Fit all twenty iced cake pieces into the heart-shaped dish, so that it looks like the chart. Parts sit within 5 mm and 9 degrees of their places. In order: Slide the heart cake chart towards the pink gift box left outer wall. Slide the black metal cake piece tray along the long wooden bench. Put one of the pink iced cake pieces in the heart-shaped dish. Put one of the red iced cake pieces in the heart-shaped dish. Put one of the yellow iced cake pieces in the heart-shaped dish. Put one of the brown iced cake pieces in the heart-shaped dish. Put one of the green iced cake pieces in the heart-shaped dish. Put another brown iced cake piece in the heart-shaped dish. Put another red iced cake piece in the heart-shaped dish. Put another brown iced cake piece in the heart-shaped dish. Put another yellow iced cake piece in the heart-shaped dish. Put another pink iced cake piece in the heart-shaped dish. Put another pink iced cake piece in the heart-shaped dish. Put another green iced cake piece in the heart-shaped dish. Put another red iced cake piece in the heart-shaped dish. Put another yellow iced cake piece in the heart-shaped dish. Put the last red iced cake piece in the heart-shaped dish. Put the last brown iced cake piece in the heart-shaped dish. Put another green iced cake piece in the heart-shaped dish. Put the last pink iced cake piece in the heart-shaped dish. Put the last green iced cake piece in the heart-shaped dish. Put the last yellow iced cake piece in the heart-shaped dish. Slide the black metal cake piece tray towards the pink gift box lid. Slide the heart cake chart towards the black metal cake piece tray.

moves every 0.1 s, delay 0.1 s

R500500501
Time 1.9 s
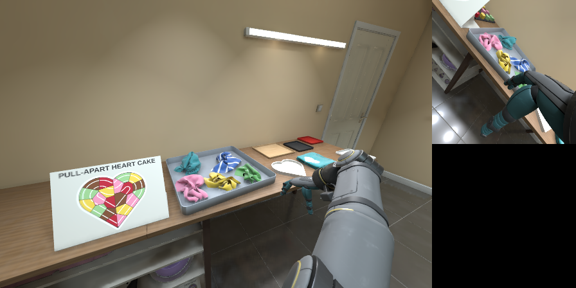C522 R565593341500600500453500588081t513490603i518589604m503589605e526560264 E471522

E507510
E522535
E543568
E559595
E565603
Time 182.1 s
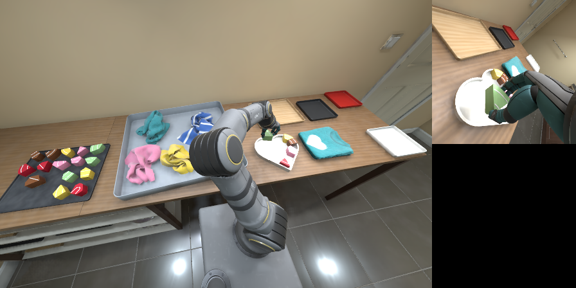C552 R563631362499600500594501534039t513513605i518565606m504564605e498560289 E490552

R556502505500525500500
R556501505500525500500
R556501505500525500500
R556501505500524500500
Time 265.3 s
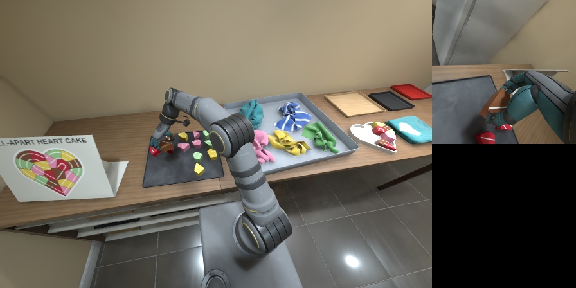C552 R441628345501600499421500439050t513506605i518569605m503569605e505566304 E490552

B493462500
B492456500
B491450500
B490445500
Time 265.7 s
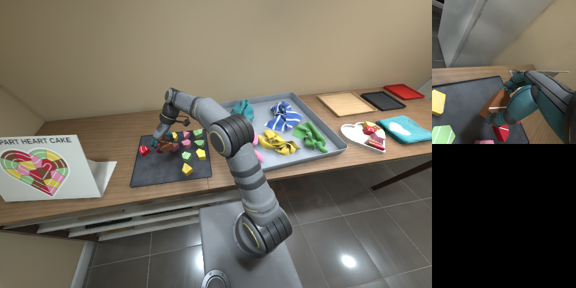C552 R441628346501600499421500439050t513506605i518569605m503569605e504566304 E490552

B489441500
B488437500
Rt499506500 B487433500
B487430500
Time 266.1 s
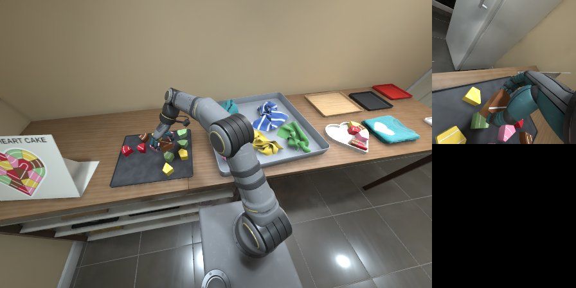C552 R441628345501600499421500439050t513506605i518569605m503569605e503566304 E490552

B486427500
B486425500
B486424500
B486424500
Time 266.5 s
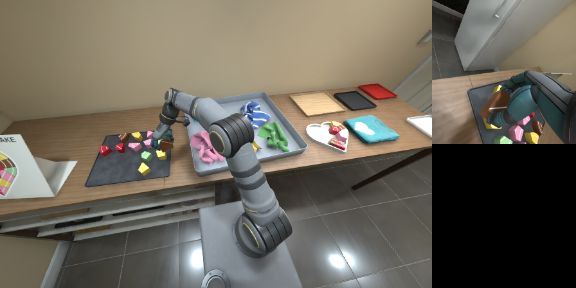C552 R441628346501600499421500439050t512506605i518569605m503569605e502566304 E490552

B485423500
B485423500
B486424501
B487426501
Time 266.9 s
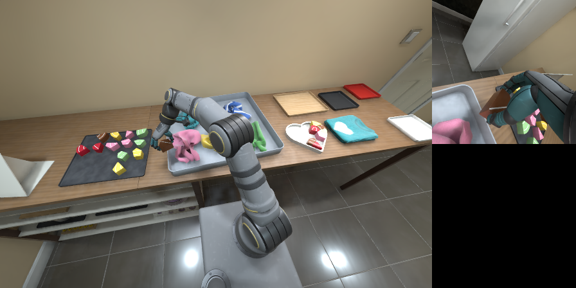C552 R441628346501600499421500439050t512506605i518569605m503569605e502566304 E490552

B487429500
Rt501506500 B487432500
B487435500
B488438500
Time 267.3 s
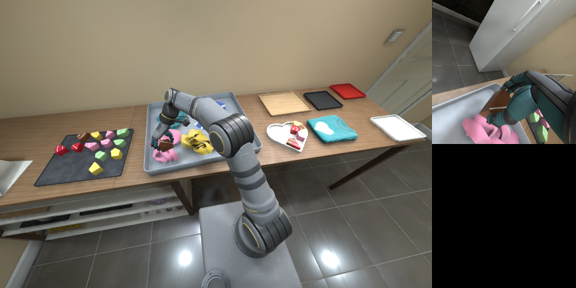C552 R441628345500600499421500439050t512506605i518569605m503569605e503566304 E490552

B489442500
B490447500
B491453500
B493459500
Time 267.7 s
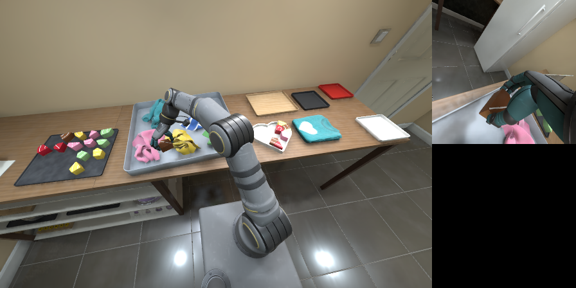C552 R441628345500600499421500439050t512506605i518569605m503569605e503566304 E490552

B494465500
B494471500
B495477500
B497483500
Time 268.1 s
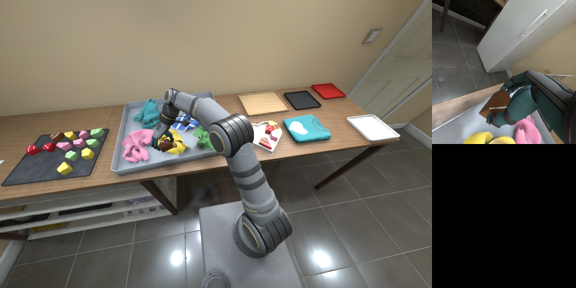C552 R441628345500600499421500439050t512506605i518569605m503569605e504566304 E490552

B499490500
hold
hold
hold
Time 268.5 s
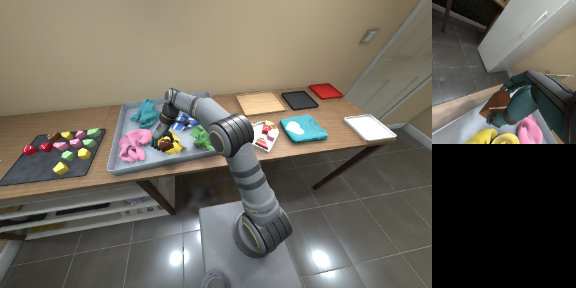C552 R441628345500600499421500439050t512506605i518569605m503569605e506566304 E490552

hold
hold
R505499501500502500500
R510499503500504500500
R521500507500509500500
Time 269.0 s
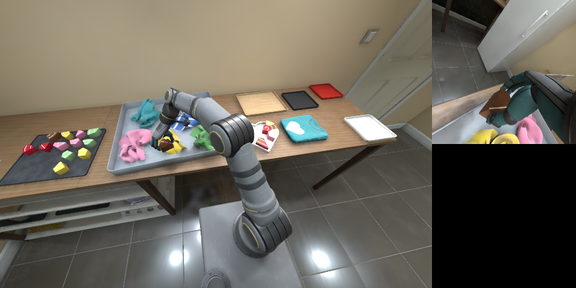C552 R441628346501600499420500440050t512506605i518569605m503569605e506566304 E490552

R531500511500513500500
R541501514500517500500
R548500516500520500500
R552500518500522500500t502506500i499496500
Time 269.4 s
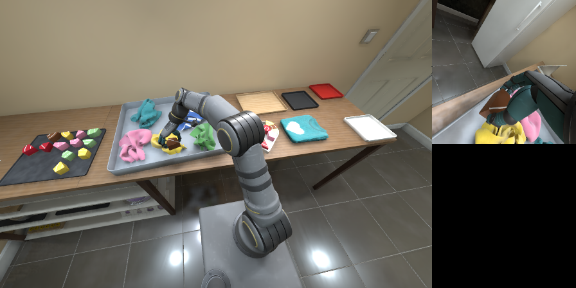C552 R450628349500600499413500451050t512506605i518569605m503569605e511562301 E490552

R554501520500523500500
R555501520500524500500
R554501520500524500500
R554500520500524500500
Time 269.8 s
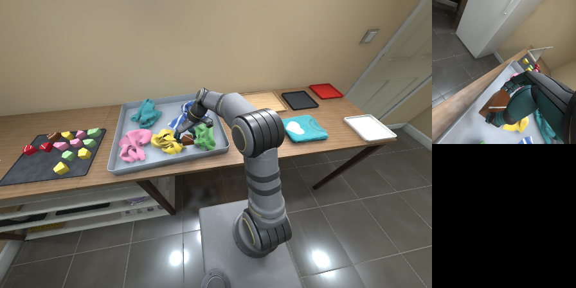C552 R466629354500600499404500474050t514506605i517569606m503569605e518557297 E490552

R554500520500523500500
R554501520500523499500t499506500
R554501519500523499500
R554502519500524499500
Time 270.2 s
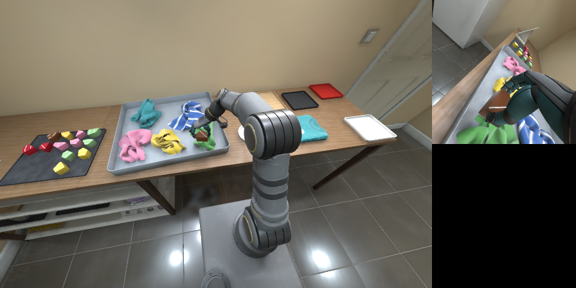C552 R482629360500600500400500498050t513506605i517569606m503569605e523554293 E490552

R554501519500524500500
R554501520500524500500
R554501520500523500500
R554501520500523500500
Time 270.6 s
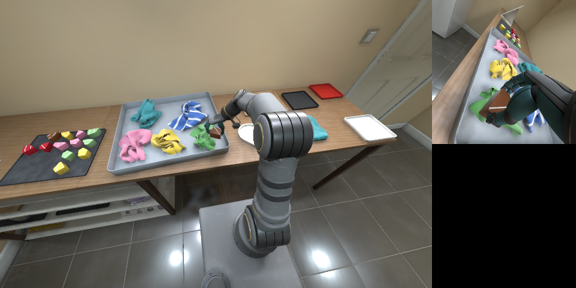C552 R499630366500600499403500523050t513506605i517569606m503569605e527552291 E490552

R553501519500523500500
R553501519500524500500
R554501519500524499500
R554501519500524500500
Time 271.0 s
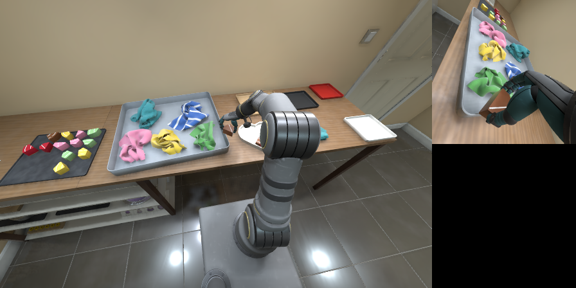C552 R515630371500600499412500547050t513506605i517569606m503569605e530552291 E490552

R554501520500524500500
R554501519500524500500
R554502519500523499500
R555502519500523499500t499506500
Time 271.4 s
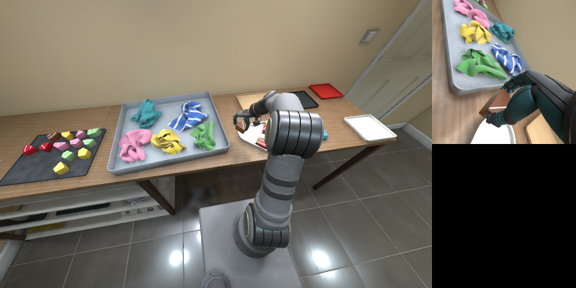C552 R531631377499600499426500568050t513506605i517569606m503569605e533553293 E490552

R555502520500523499500e505507512
R554501520500524500500
R553501520501524500500
R553501520501524500500
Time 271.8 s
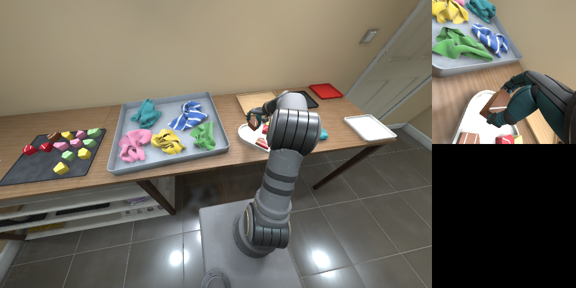C552 R548631383499600499445501583050t512506605i517569606m503569605e535555296 E490552

R552505520501523500500
R547519517500520500500
R538534514500517500500
R526545509500511501500
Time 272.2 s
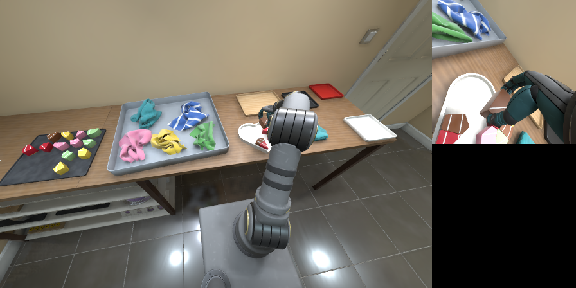C552 R563634388499600499466500594050t512506605i517569606m503569605e538559301 E490552

R514548505
R506541502501503501500
R501530500
R500517500
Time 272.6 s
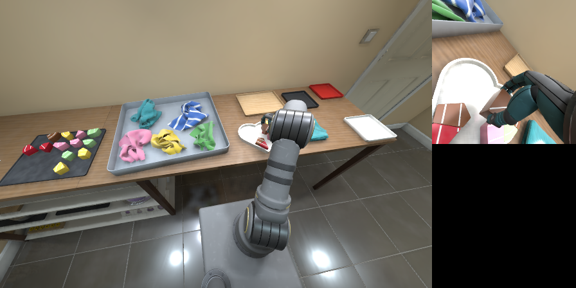C552 R568648390498600500473500596050t512506605i517569606m503569605e542564307 E490552

R500508500
hold
hold
hold
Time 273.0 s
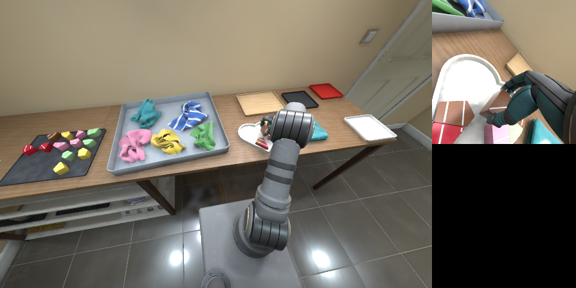C552 R568651390498600500474499596050t512506605i517569606m503569605e543565308 E490552

hold
hold
hold
R499500500
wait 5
R500500500
R500501499499500501500
R500503499
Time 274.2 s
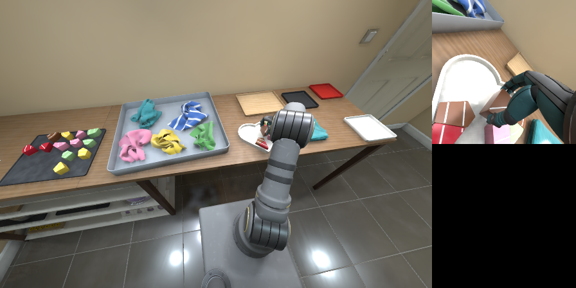C552 R568651390498600500474499596050t512506605i517569606m503569605e543565308 E490552

R501504499499499501500
R501506500
R500506500
R500507500t501506500m500499501
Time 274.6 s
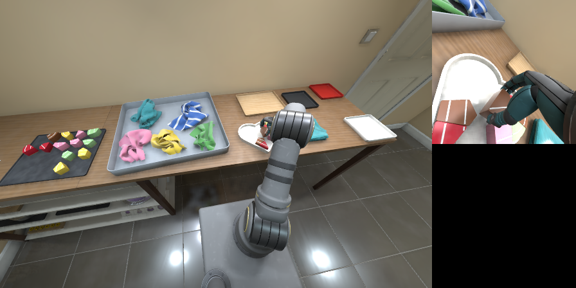C552 R568652390497600499473500596050t512506605i517569606m503569605e544566308 E490552

R500506500
R500507500
R500507500
R500507500
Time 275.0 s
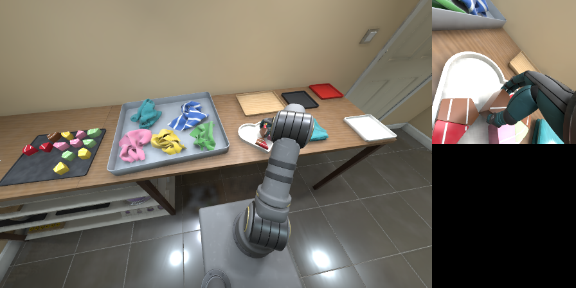C552 R568655390497600499473500596050t512506605i517569606m503569606e544567309 E490552

R500507500
R500507500
R500506500
R500506500
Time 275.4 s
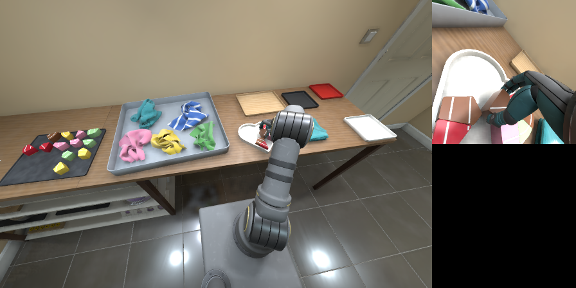C552 R568657390497600499473500596050t512506605i517569606m503569606e545568310 E490552

R500506500
R500507500
R501506500
R501506501
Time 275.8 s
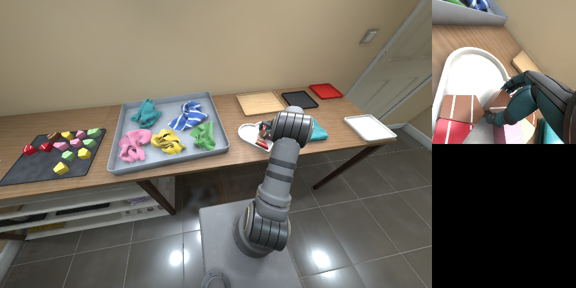C552 R568659390497600499473500596050t512506605i517569606m503569606e545569310 E490552

hold
R501503501
hold
hold
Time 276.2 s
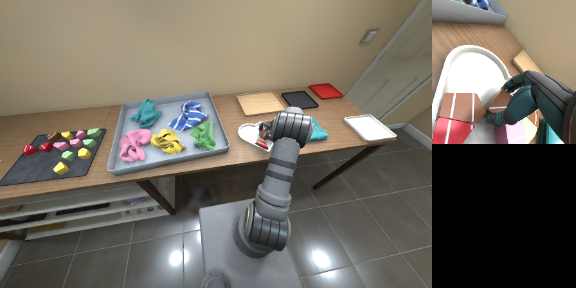C552 R568660390497600499473500596050t512506605i517569606m503569606e546570311 E490552

hold
R501500501
hold
hold
R501501501500500501500
R502501502
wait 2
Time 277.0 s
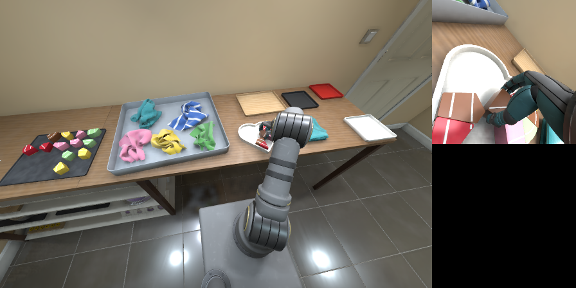C552 R569660390496600499473500596050t513506605i517569606m503569606e546570311 E490552

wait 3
Rt499503500i500498500
Rt499500500i500499500m500499500
Rt500499500i500501500m500501500
Rt500498500i500502500m500502500
Rt500498500i500503500m500503500
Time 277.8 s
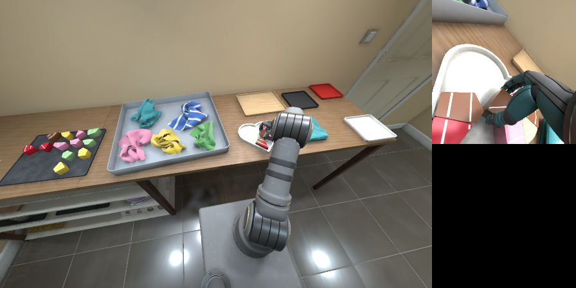C552 R569661390496600499473500596053t513504605i517570606m503570606e547570312 E490552

Rt500497500i500503500m500504500
Rt500498500
Rt500501500i500503500m500504500
R500500500t500501500
hold
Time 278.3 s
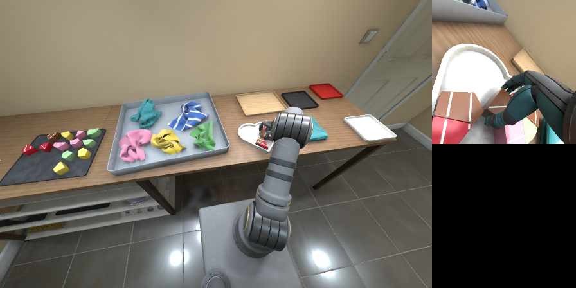C552 R569661390496600499473500596059t513502605i517573606m503574606e547570312 E490552

Rm500500499
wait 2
R500494500
R500488500
R498475500500501500500
R495465499500504500500i500502500
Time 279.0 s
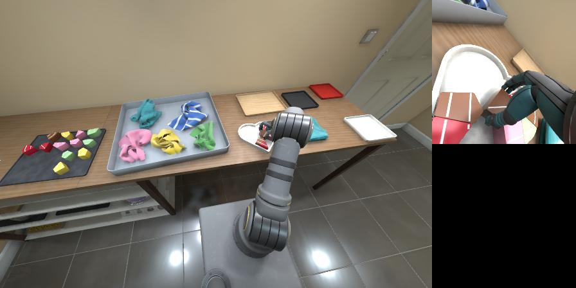C552 R569660390496600499473500596059t513503605i517575606m503575605e546570311 E490552

R487461498500510500500t500504500i500499500m500498500
R480464496500516499500t500501500i500499500m500499500
R474469496500521499500t500503500m500499500
R472473495500523499500t500499500
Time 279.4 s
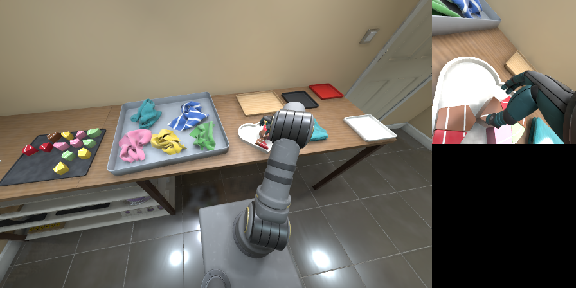C552 R566649390496600500480500598057t513505605i517574606m503574605e542564307 E490552

R471475495500524499500
R471476495499524499500
R471475496499524499500
R471475496499524499500e455493482
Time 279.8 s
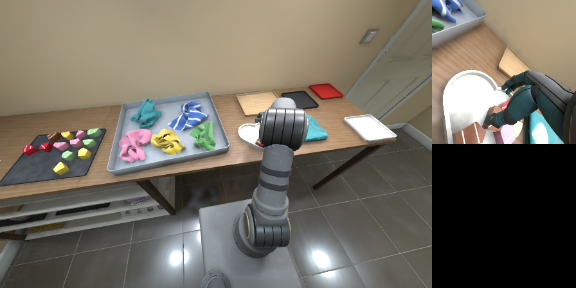C552 R557641388497600500505500600057t513505605i517574606m503574605e531557300 E490552

R471475496500524499500t500504500i500499500m500498500
R471475495500525499500t500501500m500499500
R471477495500525499500t500503500m500499500
R471480496500525499500t500499500
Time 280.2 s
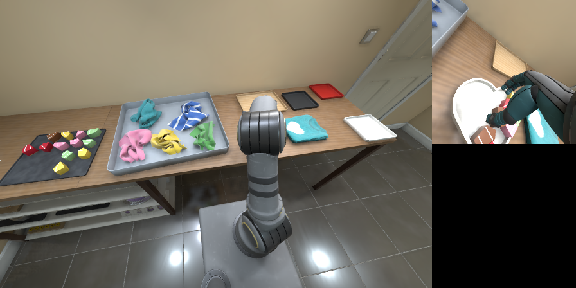C552 R549634387498600500530501595054t513506605i517574606m503573605e518555295 E490552

R470485496500525499500
R470489496500524499500
R471493495500524499500
R472496495500524499500
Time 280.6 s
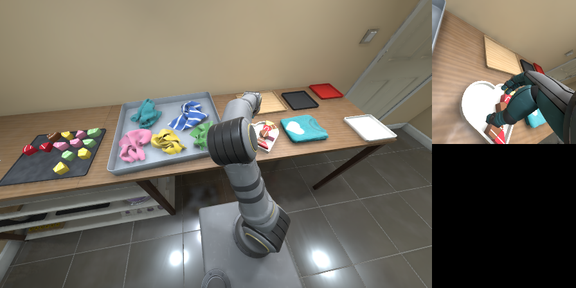C552 R540629386499600500554501584055t513506605i517573606m503573605e503559292 E490552

R472498495500525500500t500504500i500499500m500499500
R471499495500525500500t500501500
R471500495500524500500t500503500m500499500
R471500495500524500500t500499500
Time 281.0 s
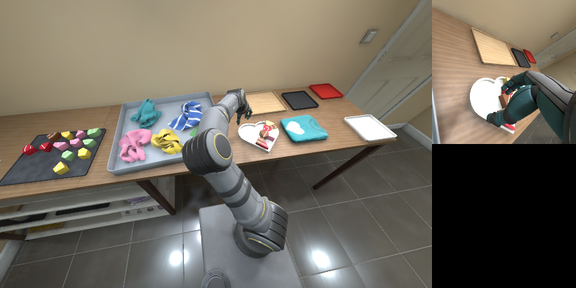C552 R531628384499600501574500568053t513507605i517573606m503572605e491566291 E490552

R472500495500524500500
R472500496500524500500
R474500496499523500500
R477500497499520500500
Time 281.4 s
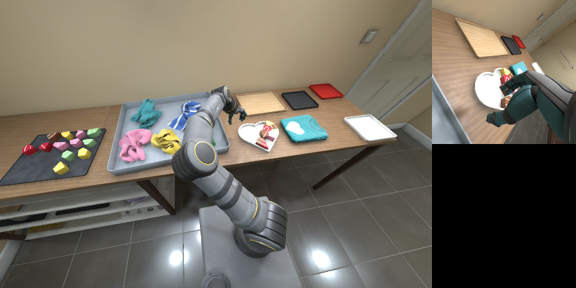C552 R522627383499600501588500547053t513507605i517573606m503572605e484574291 E490552

R482500497499516500500
R488500498500511500500
R493500498
hold
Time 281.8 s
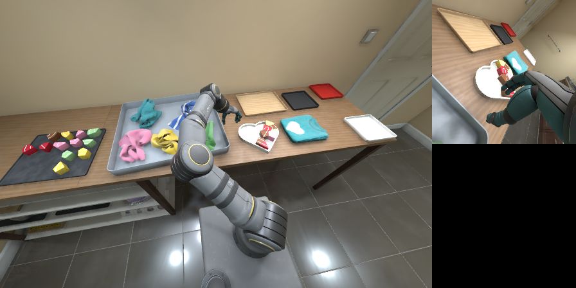C552 R516628382500600501596500529053t513507605i517573606m503572605e482579294 E490552

R499500500
hold
hold
hold
hold
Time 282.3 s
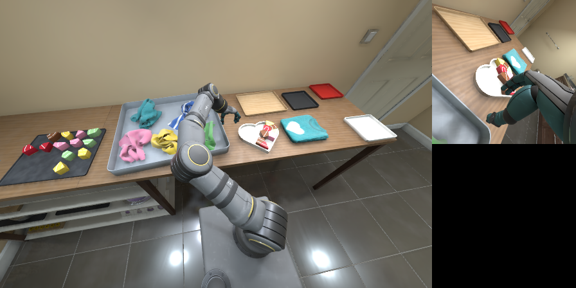C552 R515628382500600501596500527053t513507605i517573606m503572605e481580294 E490552

hold
R502500500
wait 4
B500503500
B500508500
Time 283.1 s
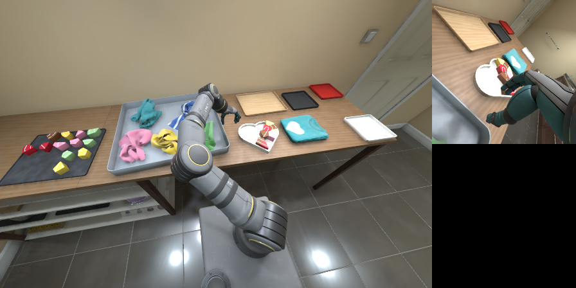C552 R515628382500600501596500527053t513507605i517573606m503572605e481580294 E490552

B501514500
B501521500
B501527500
B501533500
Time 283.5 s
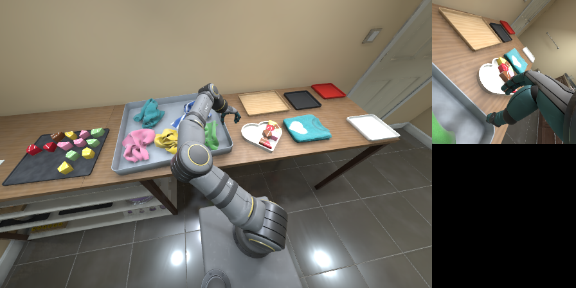C552 R515628382499600501596500527053t513507605i517573606m503572605e482580294 E490552

R500499500 B502538500
B502544499
B502549499
B502554500
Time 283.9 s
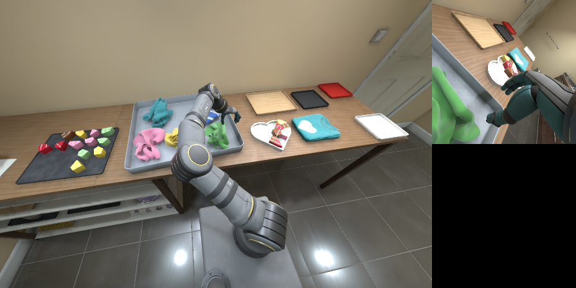C552 R515628382500600501596500527053t513507605i517573606m503572605e484580294 E490552

B503558500
B503562500
B503566499
B503569499
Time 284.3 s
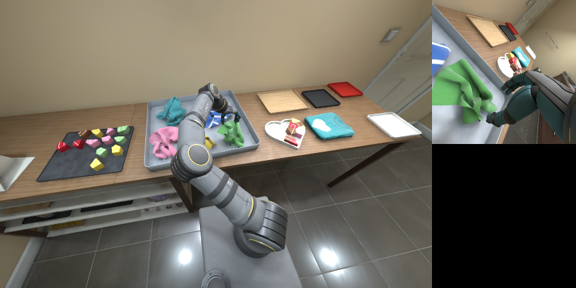C552 R515628382500600501596500527053t513507605i517573606m503572605e485580294 E490552

B503572499
B503574500
B504576500
B504578500
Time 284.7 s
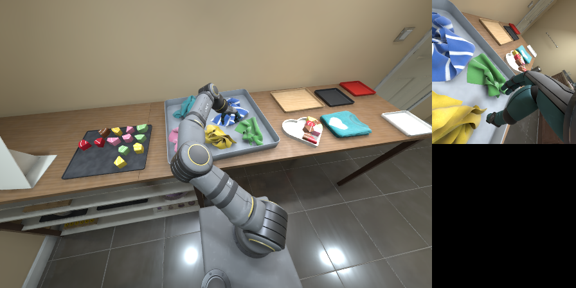C552 R515628382500600501596500527053t513507605i517573606m503572605e485580294 E490552

B504579499
B503579499
B503579499
B503579500
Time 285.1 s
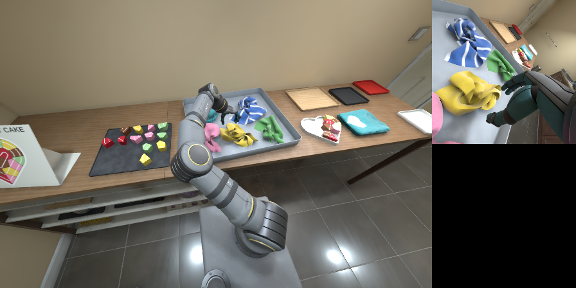C552 R515628382500600501596500527053t513507605i517573606m503572605e486580294 E490552

B504578500
B504576500
B503573499
B503571499
